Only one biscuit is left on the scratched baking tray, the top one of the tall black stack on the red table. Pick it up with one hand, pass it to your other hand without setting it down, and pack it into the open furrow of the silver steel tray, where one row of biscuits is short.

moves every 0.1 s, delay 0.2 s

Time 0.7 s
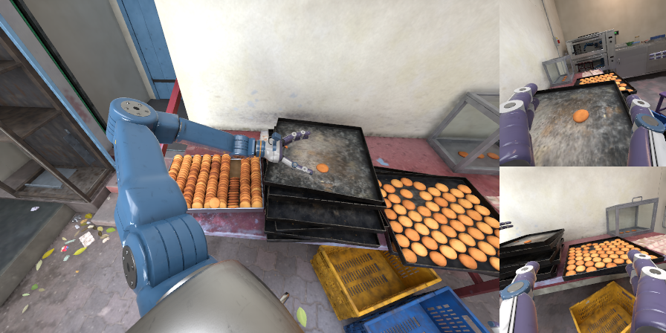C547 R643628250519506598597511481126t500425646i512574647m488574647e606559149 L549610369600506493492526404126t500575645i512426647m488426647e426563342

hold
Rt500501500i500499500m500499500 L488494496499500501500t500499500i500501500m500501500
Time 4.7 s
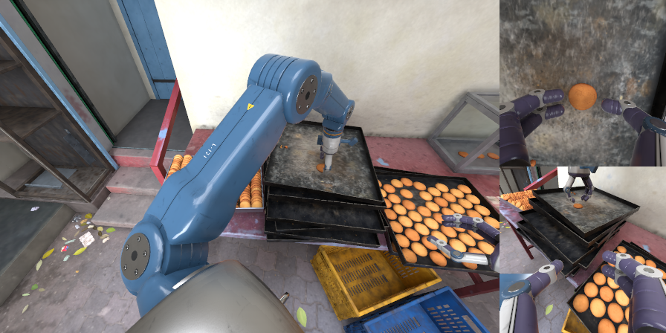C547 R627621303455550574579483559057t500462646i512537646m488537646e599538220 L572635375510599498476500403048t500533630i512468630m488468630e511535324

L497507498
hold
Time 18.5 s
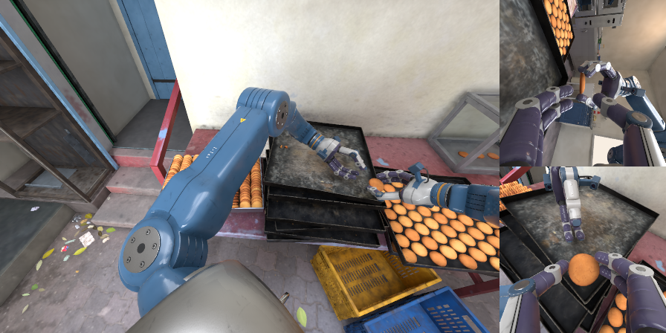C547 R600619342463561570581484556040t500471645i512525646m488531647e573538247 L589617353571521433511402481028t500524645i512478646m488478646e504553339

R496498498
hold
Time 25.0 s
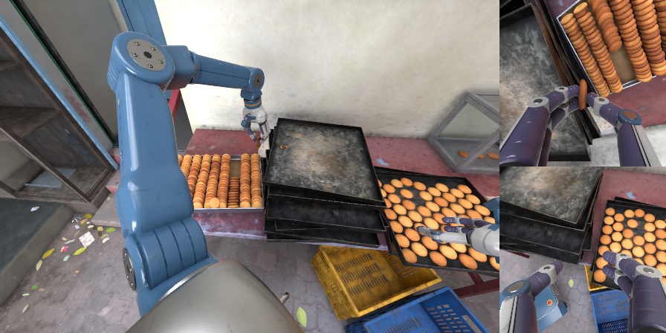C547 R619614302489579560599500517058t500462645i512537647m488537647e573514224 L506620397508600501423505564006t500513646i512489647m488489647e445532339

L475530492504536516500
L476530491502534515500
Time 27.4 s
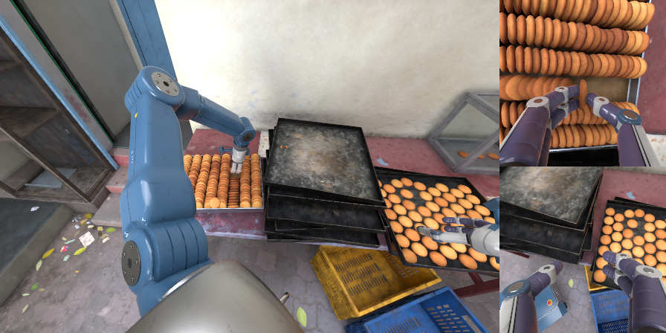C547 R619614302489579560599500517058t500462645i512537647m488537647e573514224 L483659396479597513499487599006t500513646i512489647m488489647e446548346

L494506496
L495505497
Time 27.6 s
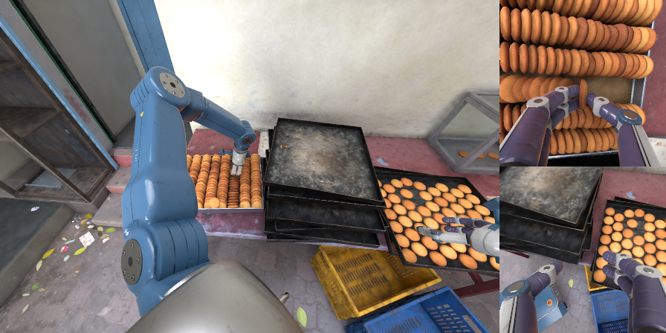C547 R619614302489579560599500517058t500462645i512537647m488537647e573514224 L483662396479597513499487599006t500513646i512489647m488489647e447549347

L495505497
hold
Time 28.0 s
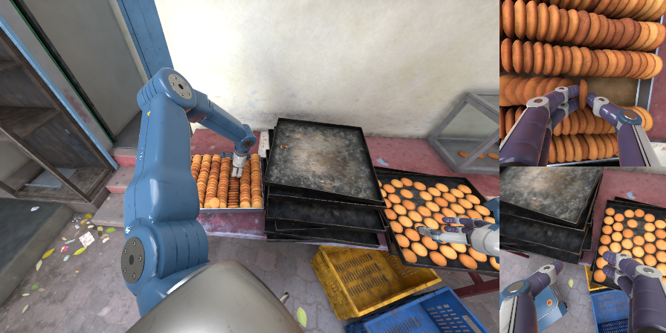C547 R619614302489579560599500517058t500462645i512537647m488537647e573514224 L483665396479597513499487599006t500513646i512489647m488489647e450549348

Lt500501500i500499500m500499500
Lt500503500i500497500m500497500
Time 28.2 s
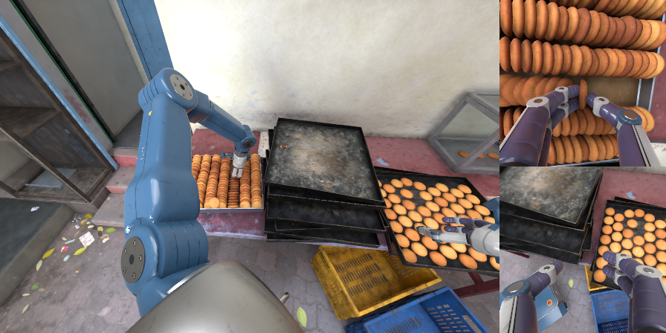C547 R619614302489579560599500517058t500462645i512537647m488537647e573514224 L483665396479597513499487599007t500513646i512489647m488489647e450549348

Lt500503500i500497500m500496500
hold
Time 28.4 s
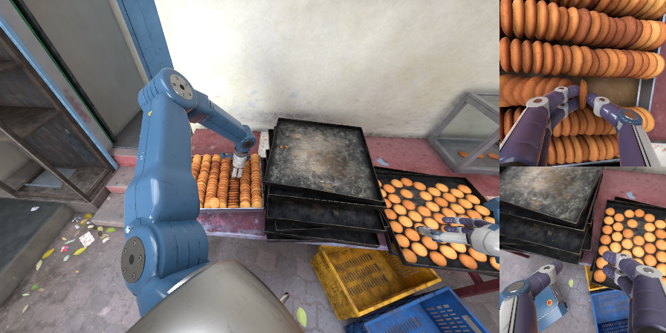C547 R619614302489579560599500517058t500462645i512537647m488537647e573514224 L483665396479597513499487599010t500515646i512488647m488488647e450549348

Lt500501500i500498500
hold
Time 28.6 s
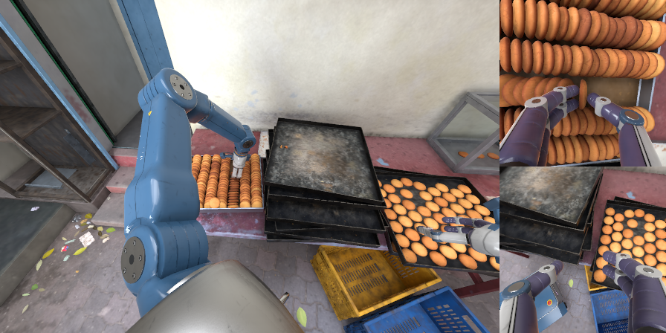C547 R619614302489579560599500517058t500462645i512537647m488537647e573514224 L483665396479597513499487599013t500516646i512486647m488486647e450549348

Lt500499500
hold
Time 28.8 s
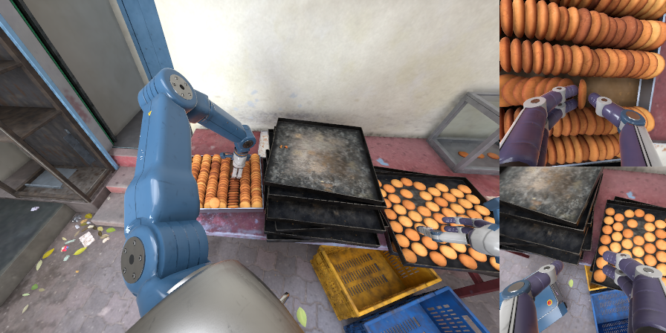C547 R619614302489579560599500517058t500462645i512537647m488537647e573514224 L483665396479597513499487599014t500517646i512485647m488485647e450549348

hold
L494497497497500500500
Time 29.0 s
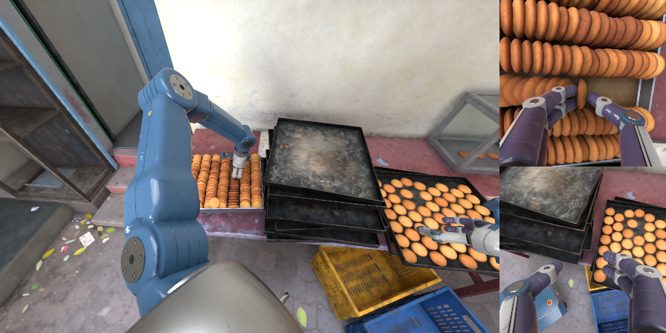C547 R619614302489579560599500517058t500462645i512537647m488537647e573514224 L483665396479597513499487599014t500516646i512485647m488485647e450549348

L494496497493500500500
L494494498488500501500
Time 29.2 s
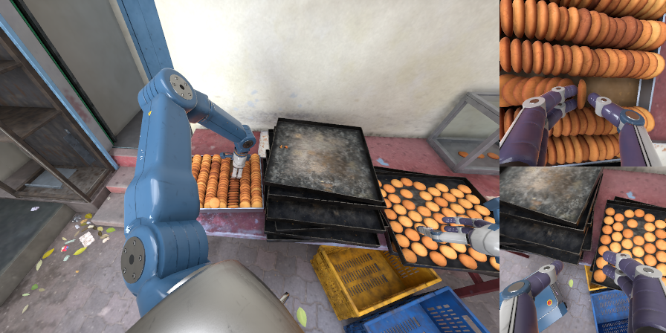C547 R619614302489579560599500517058t500462645i512537647m488537647e573514224 L483665396479597511499488599014t500516646i512485647m488485647e450549348

L495493498484499500500
L497494497484499500500
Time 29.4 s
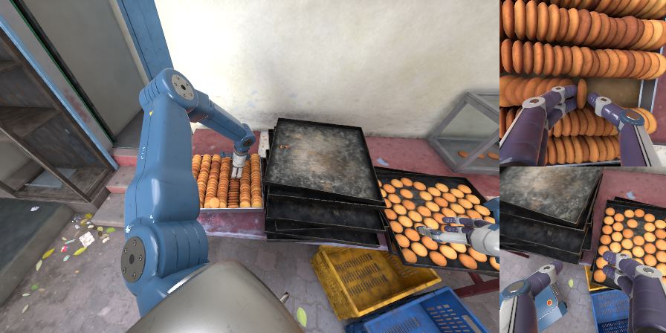C547 R619614302489579560599500517058t500462645i512537647m488537647e573514224 L482665396479598506499494600014t500516646i512485647m488485647e453549348

L497494495486500500500
L497495493489500500500
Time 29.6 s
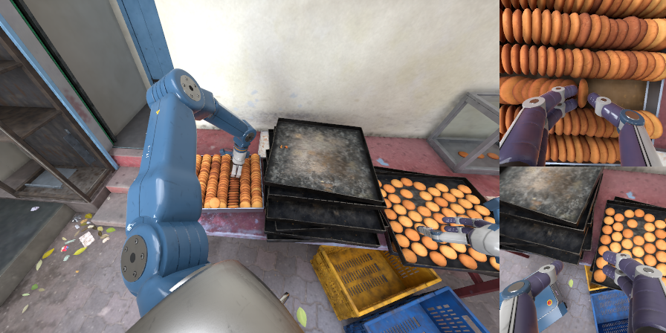C547 R619614302489579560599500517058t500462645i512537647m488537647e573514224 L482664396479598494499506600014t500516646i512485647m488485647e458551349

L496495492492500500500
L495494491494499500500
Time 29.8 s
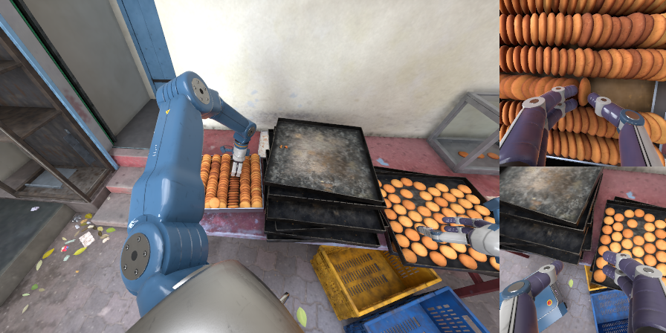C547 R619614302489579560599500517058t500462645i512537647m488537647e573514224 L483663395479597485499515599014t500516646i512485647m488485647e461552349

L495493491496499500500
L495490492
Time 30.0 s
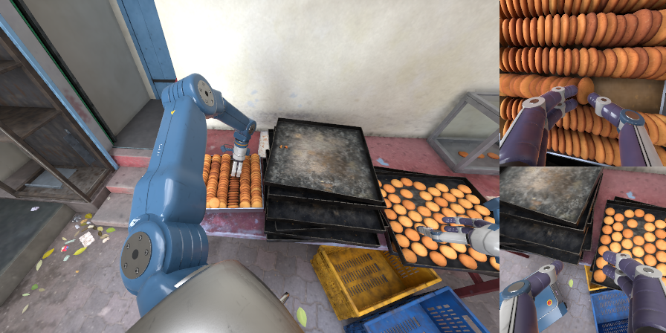C547 R619614302489579560599500517058t500462645i512537647m488537647e573514224 L483662393479596479499521598014t500516646i512485647m488485647e462552350

L496485493t500505500i500495500m500495500
L498474495t500513500i500487500m500487500
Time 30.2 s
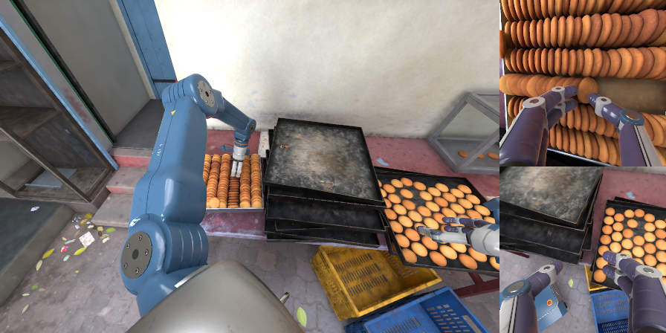C547 R619614302489579560599500517058t500462645i512537647m488537647e573514224 L483662392479595478499523597014t500516646i512485647m488485647e461551349

L500464497
L502457499
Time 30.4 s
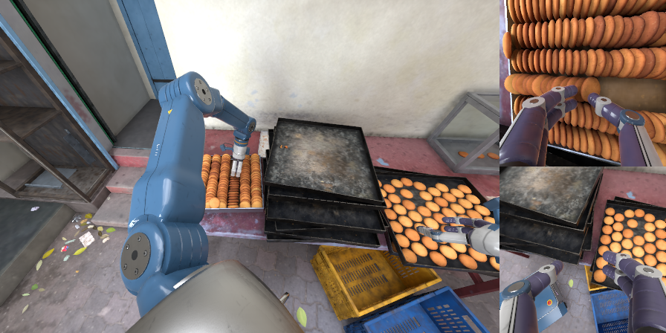C547 R619614302489579560599500517058t500462645i512537647m488537647e573514224 L483658392480595478499523597019t500519646i512482647m488483647e458549348

L502456500
L501464500
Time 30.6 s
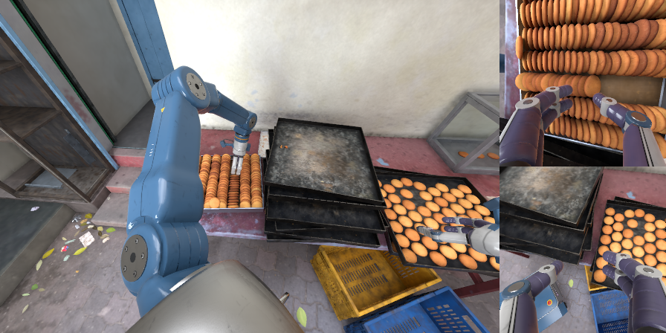C547 R619614302489579560599500517058t500462645i512537647m488537647e573514224 L485648392480595478499522597038t500528646i512473647m488473647e456545347

L499477499
L497489498
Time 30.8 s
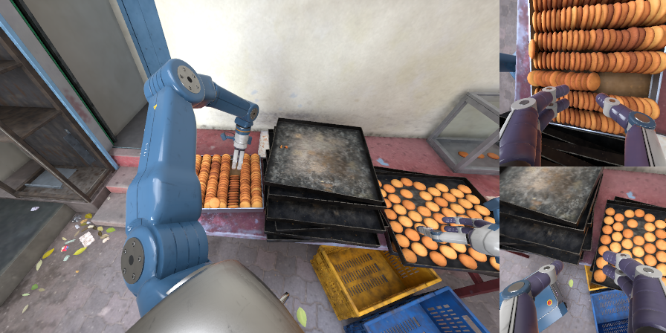C547 R619614302489579560599500517058t500462645i512537647m488537647e573514225 L486641393480595478499522597039t500529646i512472647m488472647e455542346

hold
hold
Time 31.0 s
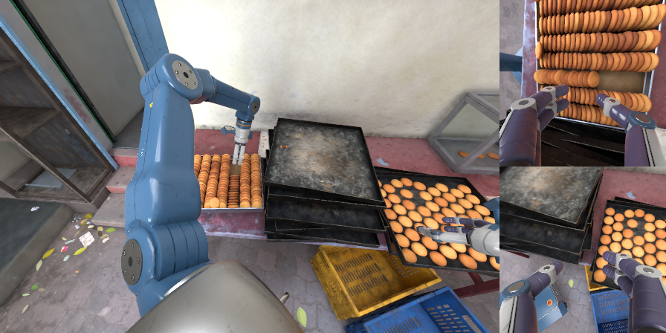C547 R619614302489579560599500517058t500462645i512537647m488537647e573514225 L487638393480595478499522597040t500529646i512472647m488472647e455541345

L495497497
L495497497
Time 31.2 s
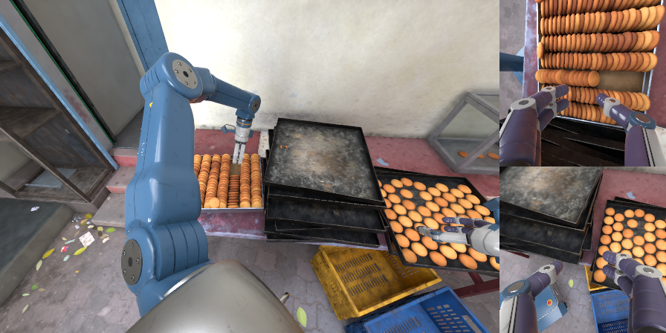C547 R619614302489579560599500517058t500462645i512537647m488537647e573514224 L487638393479595478499523597040t500529646i512472647m488472647e455541345

hold
hold
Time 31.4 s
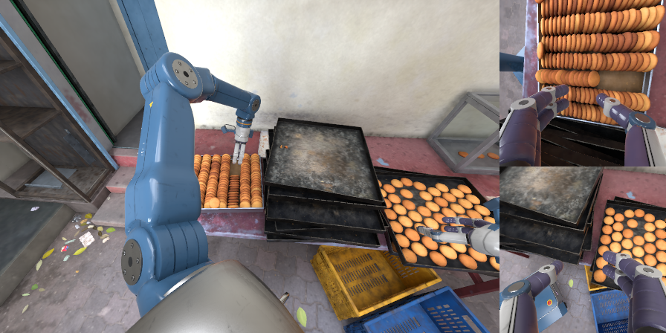C547 R619614302489579560599500517058t500462645i512537647m488537647e573514224 L487638393479595478499523597040t500529646i512472647m488472647e455541345

hold
hold
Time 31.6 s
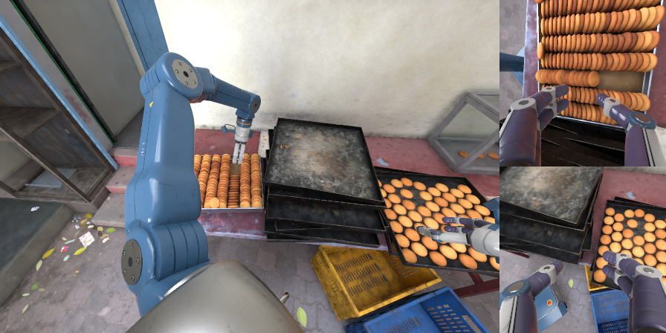C547 R619614302489579560599500517058t500462645i512537647m488537647e573514224 L487638393479595478499523597040t500529646i512472647m488472647e455541345

hold
hold
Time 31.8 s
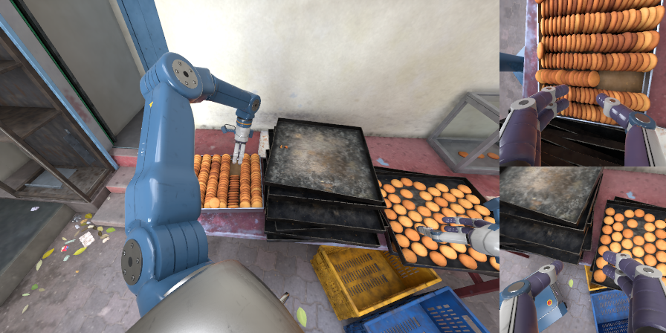C547 R619614302489579560599500517058t500462645i512537647m488537647e573514224 L487638393479595478499523597040t500529646i512472647m488472647e455541345

hold
hold
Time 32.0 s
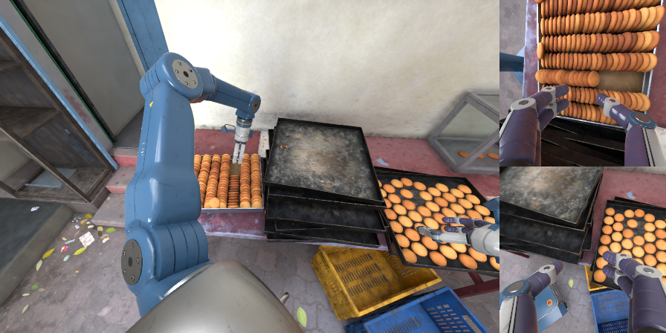C547 R619614302489579560599500517058t500462645i512537647m488537647e573514224 L487638393479595478499523597040t500529646i512472647m488472647e455541345

hold
hold
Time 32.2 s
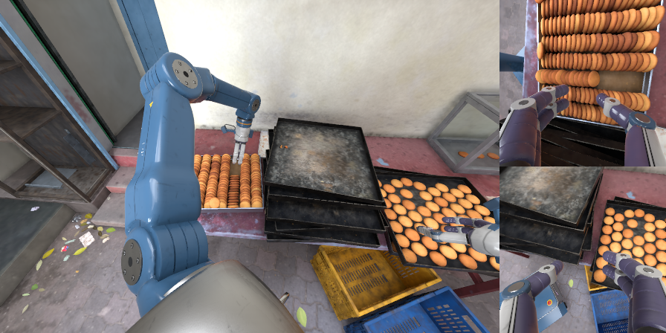C547 R619614302489579560599500517058t500462645i512537647m488537647e573514224 L487638393479595478499523597040t500529646i512472647m488472647e455541345

done
